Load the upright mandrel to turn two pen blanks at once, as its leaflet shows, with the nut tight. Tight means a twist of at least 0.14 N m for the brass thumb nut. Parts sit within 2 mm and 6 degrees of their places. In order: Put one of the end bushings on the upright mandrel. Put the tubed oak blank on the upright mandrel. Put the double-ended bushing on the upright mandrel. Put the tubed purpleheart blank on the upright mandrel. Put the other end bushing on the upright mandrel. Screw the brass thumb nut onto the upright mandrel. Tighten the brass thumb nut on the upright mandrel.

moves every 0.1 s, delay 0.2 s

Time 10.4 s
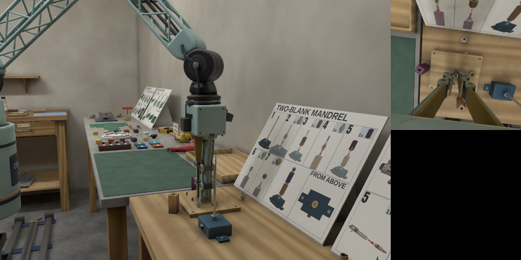C509 R507579476500600500532500405013e425417512

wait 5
R500499500
R500497500
R500494500
R500491500
R500488500
R500484500
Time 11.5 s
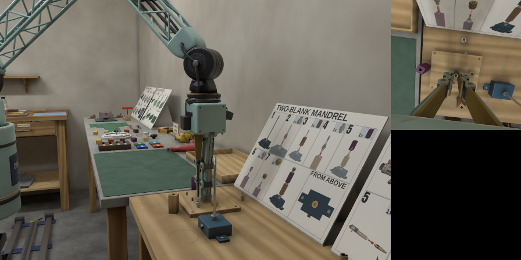C509 R507577476500600500532500405013e425417512

R500481500
R500478499
R500475497
R501472494
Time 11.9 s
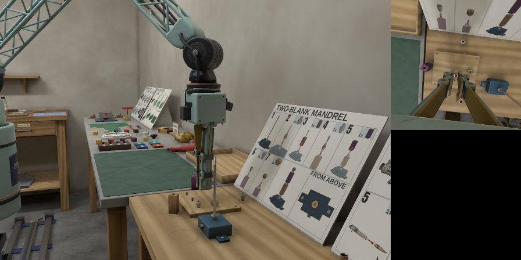C509 R507569476500600500532500405013e422412513

R501474491
R502476488
R502477485
R503478483
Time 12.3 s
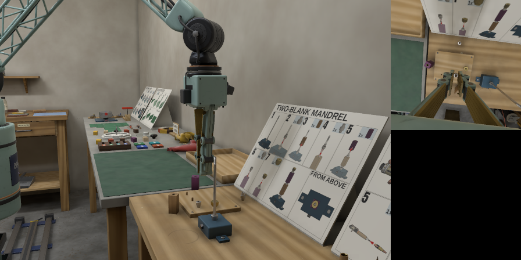C509 R507559473500600500532500405013e419408513

R502479482
R502479481
R501478481
R501479481
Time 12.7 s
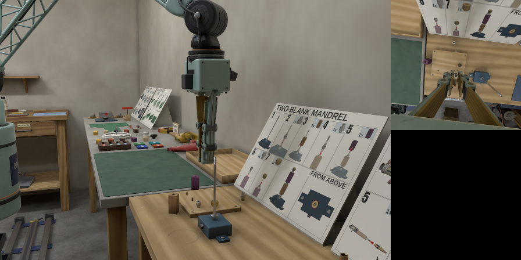C509 R508549465500600500532500405013e416406510

R501479482
R502479482
R502480481
R502482480
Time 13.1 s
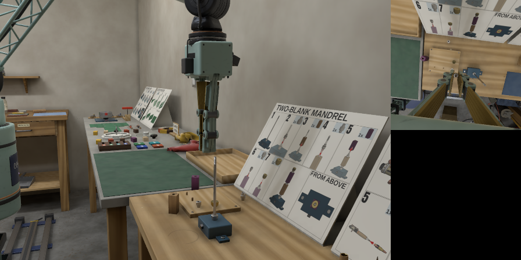C509 R509540457500600500532500405013e414405507

R503485478
R505487476
R505492474
R504496472
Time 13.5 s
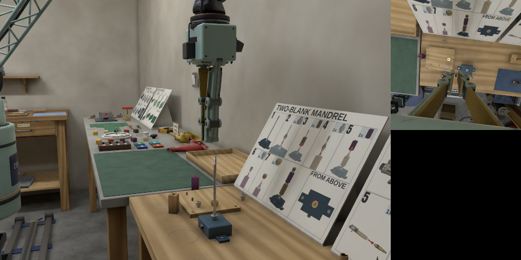C509 R510533448500600500532501405013e413408502

R504501474
R504504478
R503507482
R502509485499500500500
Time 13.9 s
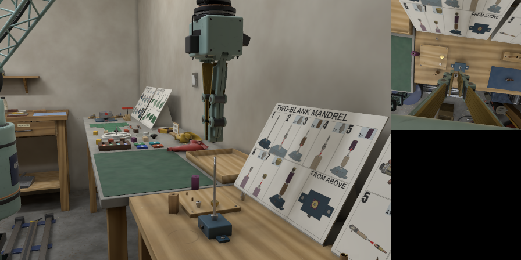C509 R511532439499600501532501405013e414413497

R502510491
R502509496
R501507499
R500505500
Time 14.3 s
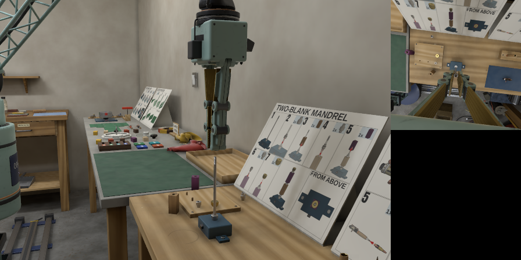C509 R512536433499600501532501405013e417419493

R500502500
hold
hold
hold
hold
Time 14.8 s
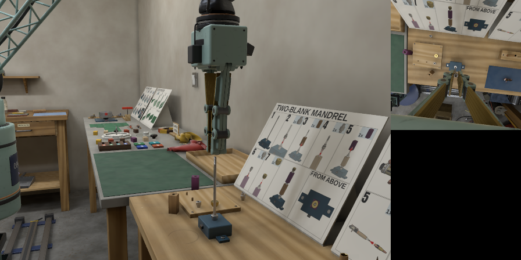C509 R512537433499600500532500405013e417419493

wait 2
R499500500
R499501500
R499502501
R499502501
R498502501
hold
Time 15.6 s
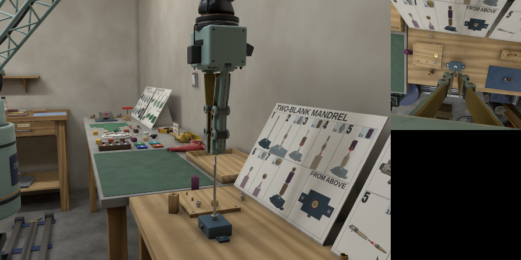C509 R512538433499600500532500405013e416419493

hold
hold
hold
hold
hold
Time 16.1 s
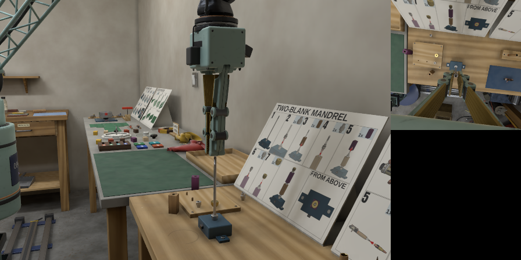C509 R512538433499600500532500405013e416419493

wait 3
R501501500
hold
R500502500
hold
R500502500
hold
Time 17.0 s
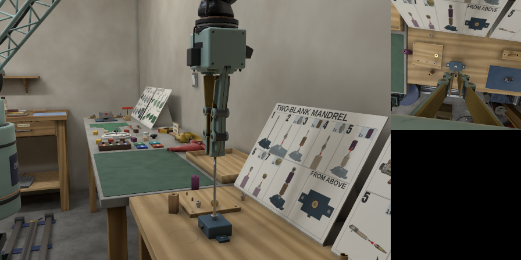C509 R512539433499600500532500405013e416419493

R500502501
hold
R500502500
R500502500
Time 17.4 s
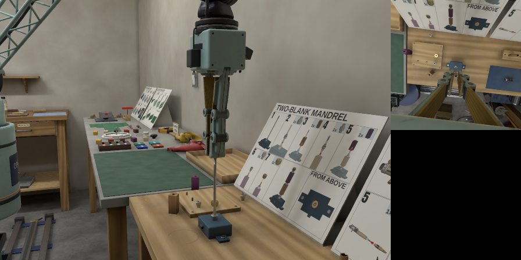C509 R512539434500600500532500405013e416419493

hold
R500502500
R500503500
R500504500
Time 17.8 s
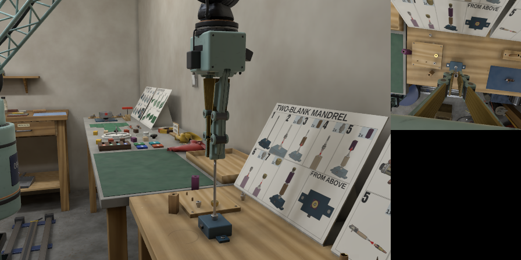C509 R512540434499600500532500405013e417420493

R500504500
R500503500
R500504500
R500503501
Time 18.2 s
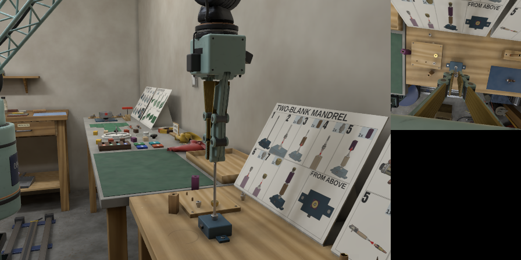C509 R512542434499600500532500405013e417420493

R500503500
R500503500
R500504500
hold
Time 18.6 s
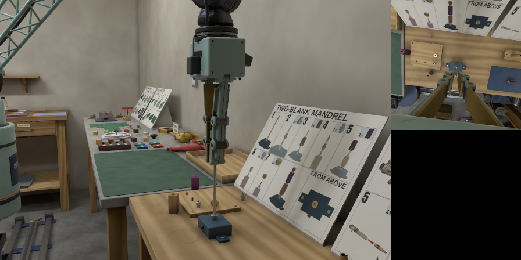C509 R512543434499600500532500405013e417421493

R500500500
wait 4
R500501500
R500504501
R500506501
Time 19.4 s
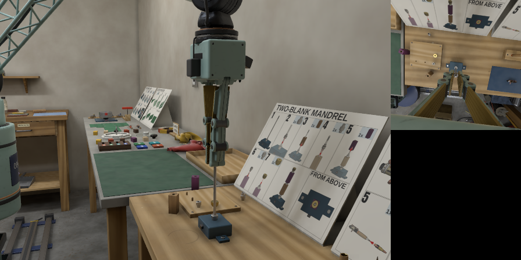C509 R512544434499600500532500405013e417421493

R500506501
R500506500
R500507500
R500507500
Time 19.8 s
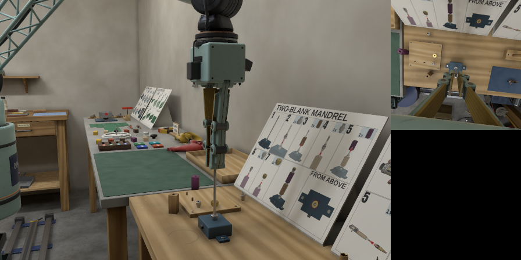C509 R512546434499600500532500405013e418422492

R500506500
R500506500
R500506500
R500506500
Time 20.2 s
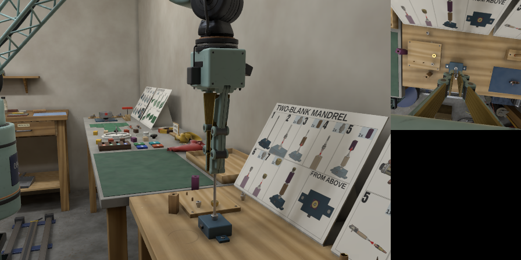C509 R512548434499600500532500405013e419423492

R500506500500500499500
R500506500
R500506500
R500506500
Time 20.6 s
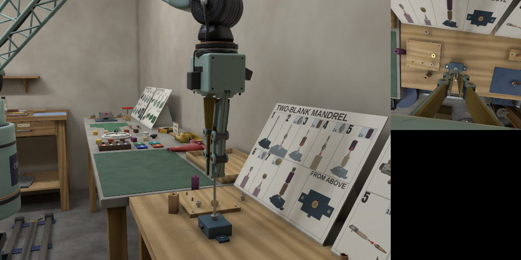C509 R512551434500600500532500405013e419424492

R500505500
R500505500
R500506500
R500506500
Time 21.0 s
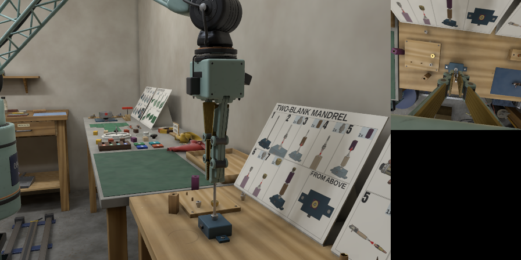C509 R512553434500600500532500405013e419425491

R500506500
R501506500
R500506500
R500506500
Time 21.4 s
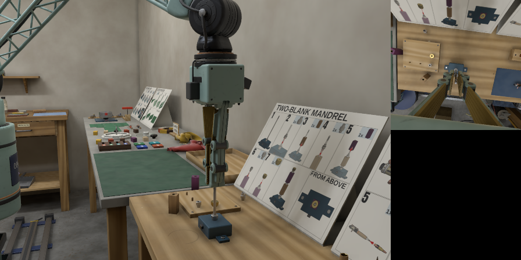C509 R512556434500600500532500405013e419425491

R500506500
R500505500
R500506500
R500507500
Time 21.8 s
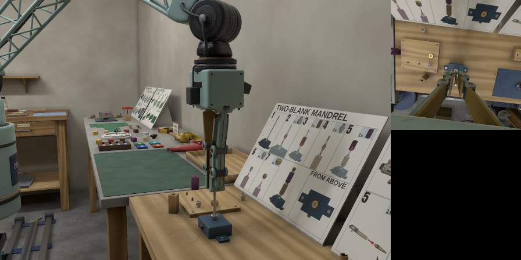C509 R512558434500600500532500405013e420426491

R500507500
R500506500
R500506500
R500506500
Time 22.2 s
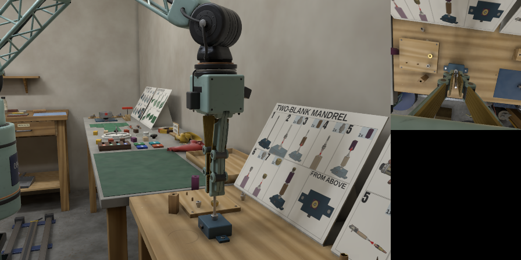C509 R512561434500600500532500405013e421428490

R500506500
R500505500
R500505500
R500506500
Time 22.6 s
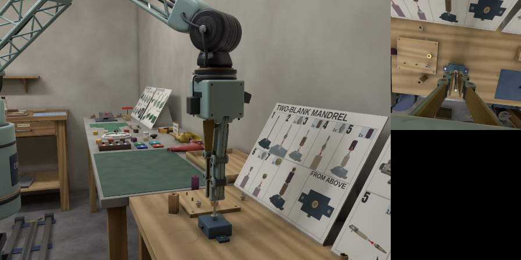C509 R512564434500600500532500405013e421429490

R500506501
R500505501
R500506500
R500506500
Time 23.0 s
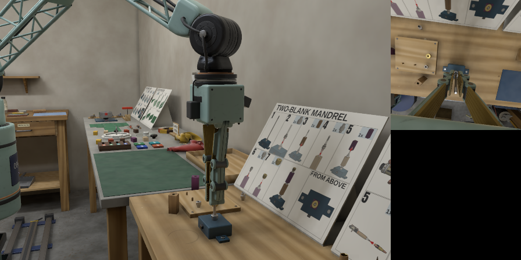C509 R512566434500600500532500405013e422430490

R500506500
R500505501
R501506500
R500506500
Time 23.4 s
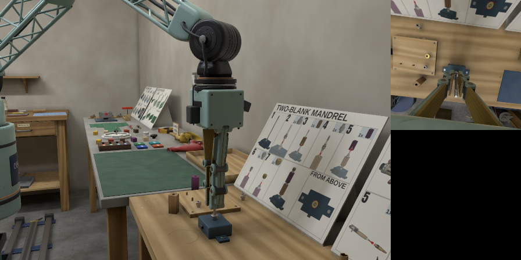C509 R512568434500600500532500405013e422432490

R500507500
R500505501
R500504500
hold
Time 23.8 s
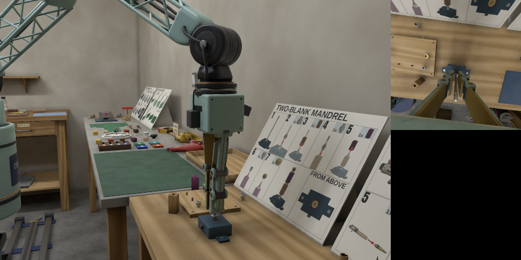C509 R512571434500600500532500405013e423433489

R500501500
R500502500
R500502500
R500502500
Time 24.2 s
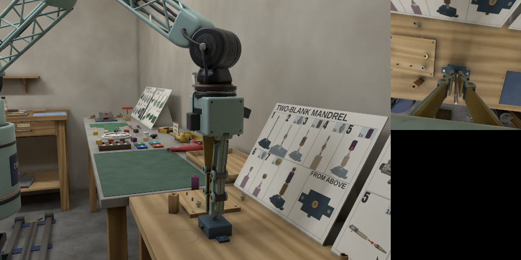C509 R512572434500600500532500405013e423433489

R500502500
R500503500
R500504500
R500500500
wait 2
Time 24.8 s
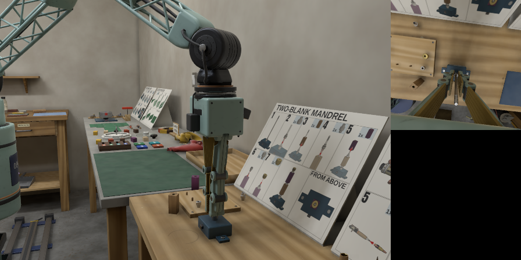C509 R512572434500600500532500405013e423433489

hold
hold
hold
R500500500500500500519
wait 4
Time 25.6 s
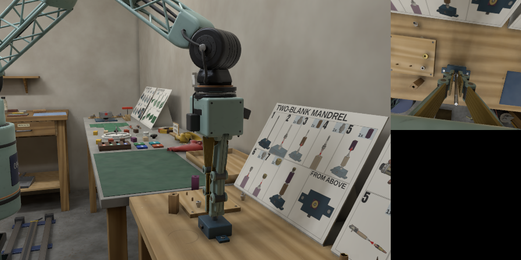C509 R512572434500600500532500405016e423433489

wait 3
R499500499
R497499499
R494497498
R491495497500500500503
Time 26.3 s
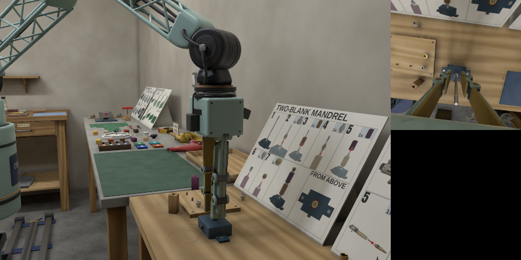C509 R512572433500600500532500405032e423433489

R488494496
R485493495500500500505
R481490493
R478489492500500501503
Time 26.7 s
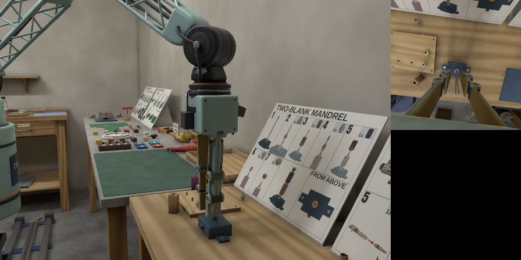C509 R508571432500600500532500405035e421430489

R476488495
R476487501501501501500
R478488510501505501500
R484491517500509501505
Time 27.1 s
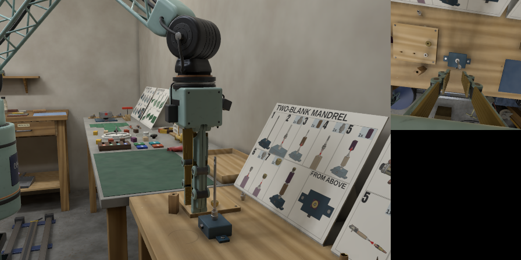C509 R500566430500600500532500405040e415422487

R489494524500513501500
R491495526500515501500
R493496527501516501500
R495496527501516501500
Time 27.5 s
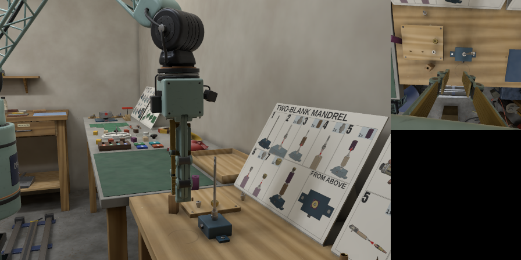C509 R492562436501600500520499402045e410412491

R495495527501516501500
R495495526501515501500
R494498527501515501500
R494501527501515501500
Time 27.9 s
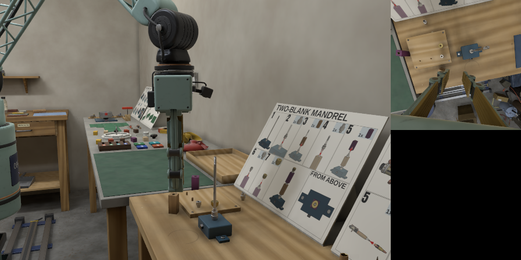C509 R489560449501600499494499400045e408404500

R495508523501513501500
R497517519501511501500
R499523511
R499524505501502500500
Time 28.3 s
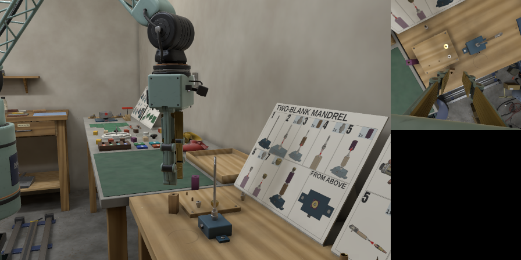C509 R487562459500600499473500404045e409402504

R500522500
R501520500
R501516500
R500512500
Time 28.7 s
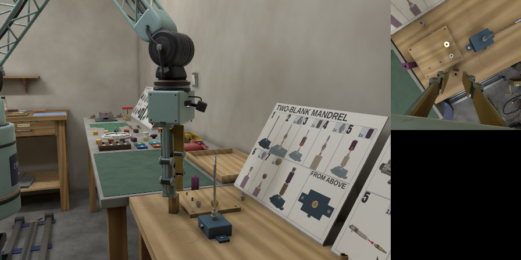C509 R487572461500600500470500405045e413407503

R500507500
R500504500
hold
hold
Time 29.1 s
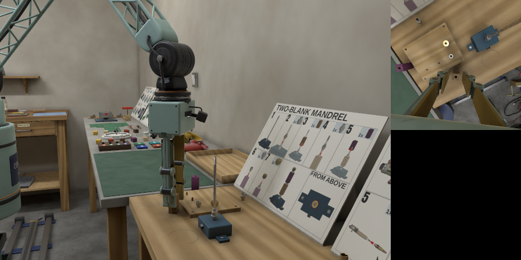C509 R487576461500600500470500405045e414409502

hold
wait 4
R500500500500500500489
hold
hold
